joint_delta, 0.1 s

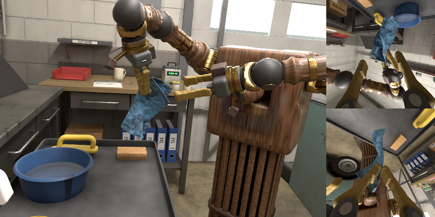R joints 118 12 55 49 -43 -111 -123, 521 -176 1128, -41 -6 -91, -41 -88 24, 2. L joints 111 33 70 108 -17 -8 -40, 476 -71 1143, 19 -93 -30, 89 30 -36, 70. Torso joints 414. Camera 1073 293 1265, -78 -57 -25, -60 80 8

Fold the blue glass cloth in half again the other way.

R498498500495499499498498 L591411412518534630571500
